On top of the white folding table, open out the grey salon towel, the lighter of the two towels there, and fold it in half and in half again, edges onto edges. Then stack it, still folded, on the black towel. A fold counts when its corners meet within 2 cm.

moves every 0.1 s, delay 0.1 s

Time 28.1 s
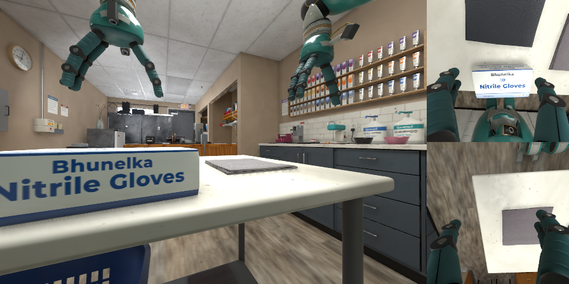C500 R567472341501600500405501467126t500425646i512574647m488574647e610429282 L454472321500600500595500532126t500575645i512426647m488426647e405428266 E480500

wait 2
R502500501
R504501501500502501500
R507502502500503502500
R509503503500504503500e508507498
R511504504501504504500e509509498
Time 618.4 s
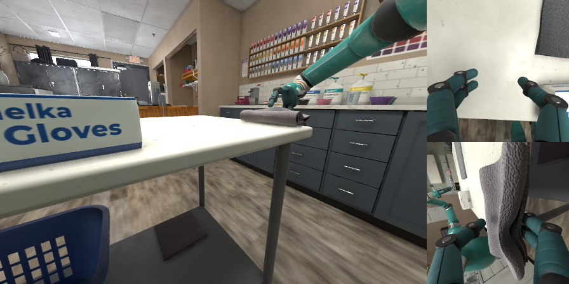C514 R549505373429550451541586528044t500471645i512533647m488533647e589457330 L381483269482595525582500558070t500544646i512458647m488457647e369464194 E466514

R500495499t500505500i500500499m500500499
R500496500t500505500
R501497501t500505500
R501498500t500505500
R500499500t500505500
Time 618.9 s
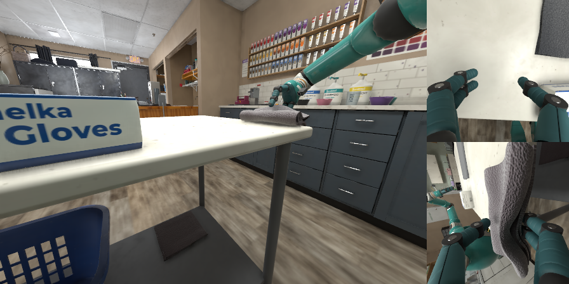C514 R549502373429550451541587528037t500479645i512534646m488533646e589457329 L381483269482595525582500558070t500544646i512458647m488457647e369464194 E466514

Rt500505500
R500500500t500505500
Rt500505500
Rt500505500
Rt500505500
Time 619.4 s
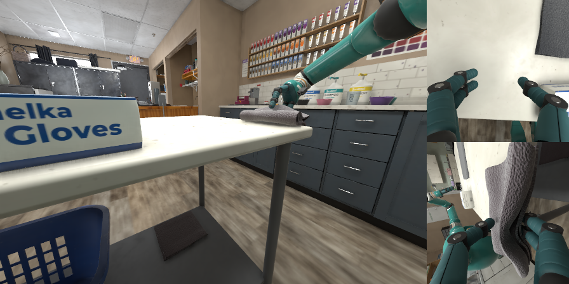C514 R549502373429550450541587528030t500487645i512534646m488534646e589457329 L381483269482595525582500558070t500544646i512458647m488457647e369464194 E466514

Rt500505500
Rt500505500
Rt500505500
Rt500505500
Rt500505500
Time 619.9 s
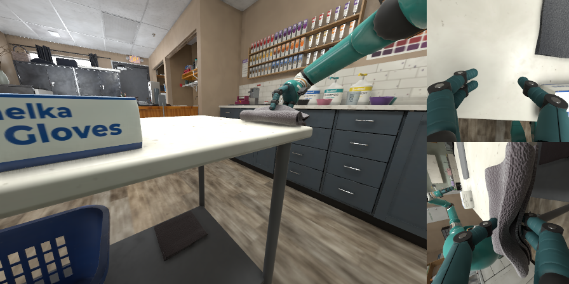C514 R549502373429550451541587528023t500494646i512534646m488534646e589457329 L381483269482595525582500558070t500544646i512458647m488457647e369464194 E466514

Rt500502499i500498500m500498500
Rt500507496i500493499m500493499
Rt500511494i500489499m500489499
Rt500511494i500489498m500490498
Rm500492499
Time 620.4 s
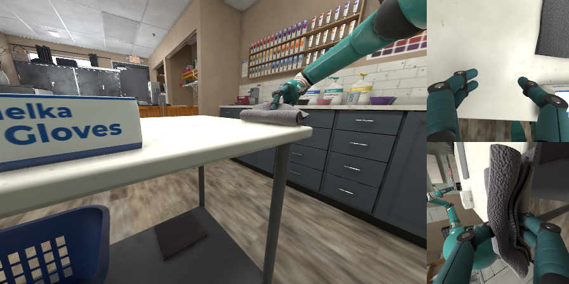C514 R549502373429550451541587528011t500501643i512529646m488528646e589457329 L381483269482595525582500558070t500544646i512458647m488457647e369464194 E466514

Rt500509496i500492499m500492499
hold
hold
Rt500510495i500492498m500492498
hold
Ri500496501m500496501
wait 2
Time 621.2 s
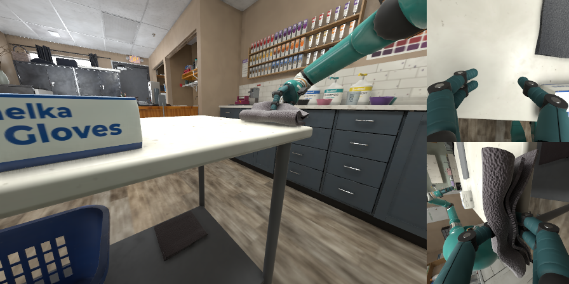C514 R549502373429550451541587528010t500501644i512528646m488528646e589457329 L381483269482595525582500558070t500544646i512458647m488457647e369464194 E466514

Ri500496501m500496501
Ri500496501m500496501
Rm500496501
Ri500494500m500494500
hold
Ri500493500m500493500
hold
Ri500493500m500493500
Ri500492499m500492499
Ri500491499m500491499
hold
R499498500
R497494499501500500500i500491499m500491499
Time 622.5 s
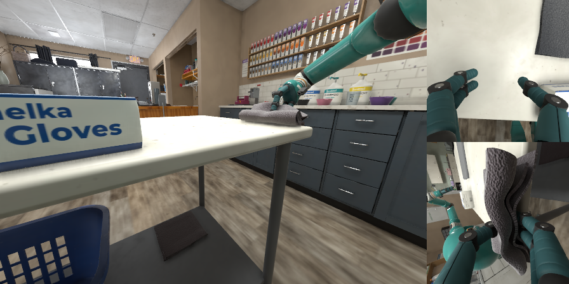C514 R549502373429550451541587528009t500503643i512529650m488528650e589457329 L381483269482595525582500558070t500544646i512458647m488457647e369464194 E466514

R495489498501500499500
R493484497501500499500
R490482497501500499500i500491498m500491498
R488482497501502499500
R487484497500503499500
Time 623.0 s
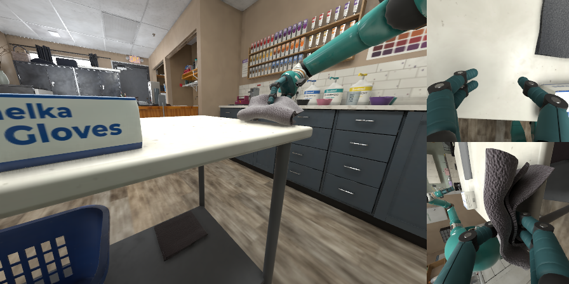C514 R545495371430552452543585530009t500502644i512528650m488527650e592453327 L381483269482595525582500558070t500544646i512458647m488457647e369464194 E466514

R486485497500504499500m500491498
R485486497501505499500
R487488497501505500500
R490491498500503500500
R493494499500502500500
